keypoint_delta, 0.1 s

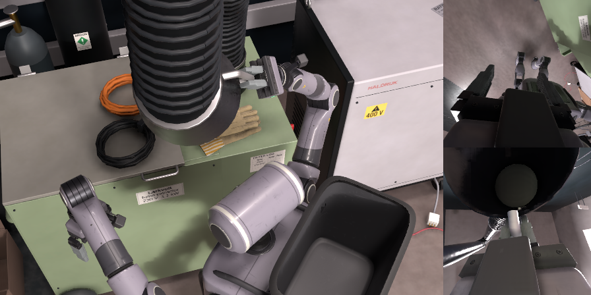R 37 930 950, -56 -58 -59, 23 58 -78, 20. L -335 1235 702, 0 100 0, 50 0 87, 94. Camera 2416, -2 78 62, 100 2 0

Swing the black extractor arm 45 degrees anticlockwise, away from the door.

R537508484508510482500485514 L503499499499499499499499499
